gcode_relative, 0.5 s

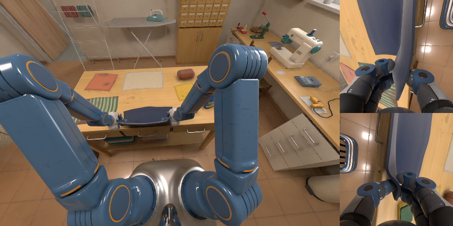R 439 -42 966, 40 28 -87, 89 11 45, 0, tips 0 -11 113, 16 9 114, -15 10 115. L 439 305 967, 44 0 -90, -90 0 -44, 0, tips 0 9 113, 16 -11 114, -15 -11 114. Camera 51 -5 1613, 56 -4 -83, -7 -100 0

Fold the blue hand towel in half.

T1 G91 G1 X46.5 Y-8.2 Z-9.5 A-0.3 B3.2 C0.8 S0.0
T1 M100 (middle) 0.1 -2.0 -0.4
T2 G91 G1 X32.8 Y-7.8 Z-9.2 A-0.1 B3.6 C1.0 S0.0
